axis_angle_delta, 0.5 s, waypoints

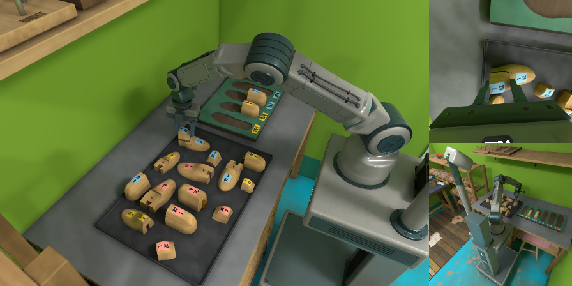R 654 59 62, -1 2 -100, -98 -19 1, 43. Base. Camera 202 727 802, 31 -63 -71, -90 -44 0

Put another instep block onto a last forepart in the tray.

position: -0.1 0.0 -0.9; gripper: 4.0
base: 0.0 0.0 0.0
